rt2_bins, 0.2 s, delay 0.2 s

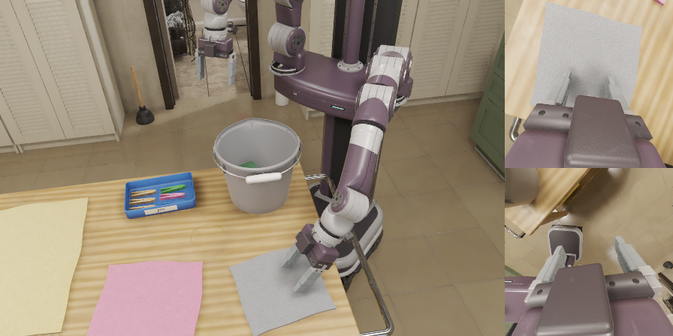R 374 -243 1045, 15 0 -99, 26 -96 4, 94. L 716 273 825, 48 -31 -82, -55 -84 -1, 64. Camera 1236 605 1658, -59 -50 -63, -61 79 -5

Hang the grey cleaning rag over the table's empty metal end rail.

0 128 128 128 128 128 128 0 128 128 126 128 128 128 81
